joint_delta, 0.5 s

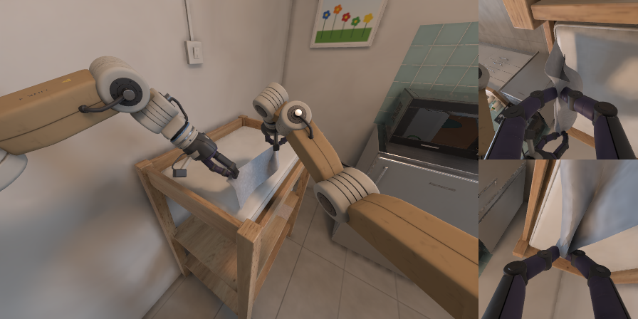R joints 74 2 -25 68 -18 -112 -42, 625 -259 1026, 49 -41 -77, 41 89 -21, 0, tips 0 -5 146, 0 8 148. L joints 109 5 -83 64 -67 28 28, 462 -56 1027, -1 -64 -77, 68 56 -47, 0, tips 0 8 145, 0 -7 146. Torso joints 416. Head -10 33. Camera 119 -16 1305, 82 -15 -55, -17 -98 0

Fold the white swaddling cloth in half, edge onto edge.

Rt500514493i500474487 Lt500487493i500519490
